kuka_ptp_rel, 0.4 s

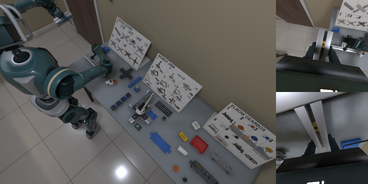R joints 66 10 -95 67 -128 68 -99, 554 -40 23, 31 -7 -95, 23 97 1, 40. L joints 94 49 -64 116 -102 103 46, 473 205 409, 48 1 -88, -24 -96 -14, 40. Torso joints 465. Base. Camera -97 -740 1158, 41 20 -89, 53 -85 5

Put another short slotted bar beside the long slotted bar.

R: PTP_REL {A1 -0.15, A2 -0.13, A3 -0.16, A4 -0.08, A5 -0.30, A6 -0.09, A7 0.38}
R: GRIP(56.1)
L: GRIP(25.7)
